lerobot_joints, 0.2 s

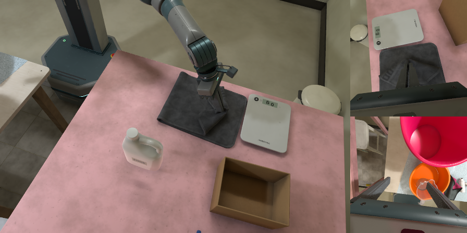R joints 101 -1 -88 58 99 -97 60, 673 74 236, 0 0 -100, 0 -100 0, 128. L joints 58 69 -41 32 49 -73 -134, 453 995 48, 2 43 -90, 100 -7 0, 5. Torso joints 619. Camera 963 944 795, -48 -11 -87, -32 95 6
{"right_j1.pos": 101.3, "right_j2.pos": -0.9, "right_j3.pos": -88.5, "right_j4.pos": 58.3, "right_j5.pos": 99.3, "right_j6.pos": -97.2, "right_j7.pos": 60.0, "right_grip.pos": 100, "left_j1.pos": 58.2, "left_j2.pos": 69.3, "left_j3.pos": -40.7, "left_j4.pos": 31.6, "left_j5.pos": 49.4, "left_j6.pos": -73.1, "left_j7.pos": -133.7, "left_grip.pos": 4, "t1.pos": 619.2}

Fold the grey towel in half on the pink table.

{"right_j1.pos": 101.3, "right_j2.pos": -0.9, "right_j3.pos": -88.5, "right_j4.pos": 58.3, "right_j5.pos": 99.3, "right_j6.pos": -97.3, "right_j7.pos": 60.0, "right_grip.pos": 100, "left_j1.pos": 58.2, "left_j2.pos": 69.1, "left_j3.pos": -40.9, "left_j4.pos": 31.2, "left_j5.pos": 48.7, "left_j6.pos": -71.8, "left_j7.pos": -133.5, "left_grip.pos": 5, "t1.pos": 619.3}
